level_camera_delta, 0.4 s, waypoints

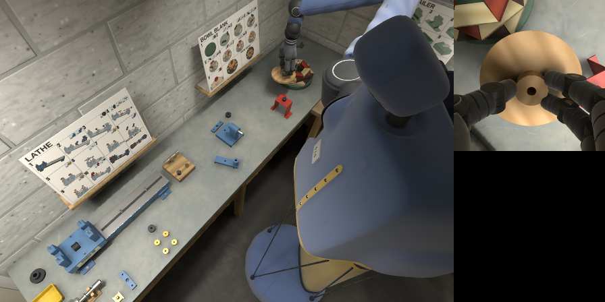R 319 1066 1212, 0 100 -1, 26 -1 -96, 28, tips 0 -25 176, 15 26 177, -15 25 177. Base. Camera 2106, 0 84 54, 100 0 0

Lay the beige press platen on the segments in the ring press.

R577502604501500500485t500515494i500488496m500488496 B500500500
